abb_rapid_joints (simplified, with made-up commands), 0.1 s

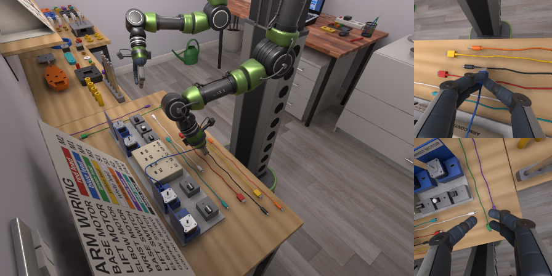R joints 17 -14 111 45 -91 87, 413 -227 955, 17 4 -98, -23 -97 -8, 20, tips 0 -19 146, 12 18 147, -12 18 147. L joints -11 1 80 -20 -105 -90, 365 152 858, -38 -29 -88, -3 95 -30, 0, tips 0 9 144, 12 -4 144, -12 -12 148. Torso joints 795. Base. Camera 721 662 1502, -43 -57 -70, -81 59 2
T_ROB_R: MoveAbsJ [17.0,-14.1,111.2,45.3,-90.7,86.6], v10, fine, tool0;
T_ROB_R: g_MoveTo 19.8;
T_ROB_R: Set_thumb [0.0,-19.1,145.9];
T_ROB_R: Set_index [11.5,17.7,146.8];
T_ROB_R: Set_middle [-11.5,17.9,146.7];
T_ROB_L: MoveAbsJ [-11.0,1.2,80.3,-19.8,-104.6,-89.6], v10, fine, tool0;
T_ROB_L: g_MoveTo 0.0;
T_ROB_L: Set_thumb [0.0,8.8,144.0];
T_ROB_L: Set_index [11.5,-3.6,144.2];
T_ROB_L: Set_middle [-11.5,-12.0,148.1];
Set_torso [794.9];
Set_base [0.0,0.0,0.0];

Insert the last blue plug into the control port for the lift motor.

T_ROB_R: g_MoveTo 20.4;
T_ROB_R: Set_thumb [0.0,-19.0,145.9];
T_ROB_R: Set_index [11.5,17.7,146.4];
T_ROB_R: Set_middle [-11.5,18.1,146.8];
T_ROB_L: MoveAbsJ [-11.1,0.1,82.1,-20.2,-102.9,-89.3], v80, fine, tool0;
T_ROB_L: Set_thumb [0.0,-3.2,139.0];
T_ROB_L: Set_index [11.5,1.4,142.2];
T_ROB_L: Set_middle [-11.5,2.1,142.0];
Set_base [0.0,-0.1,0.0];
